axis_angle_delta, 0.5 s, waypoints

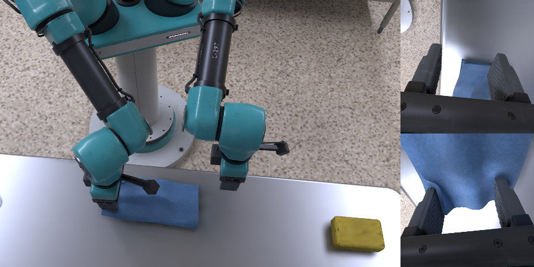R 703 -242 920, -3 2 -100, 90 -42 -4, 62. L 777 14 988, 0 0 -100, 91 -42 0, 59. Camera 1102 -241 1795, -46 24 -85, 37 93 7

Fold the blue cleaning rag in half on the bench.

right position: -0.2 -0.1 0.3; rotation: -0.46 -0.89 0.00 6.2; gripper: 6.2
left position: 0.0 0.0 0.0
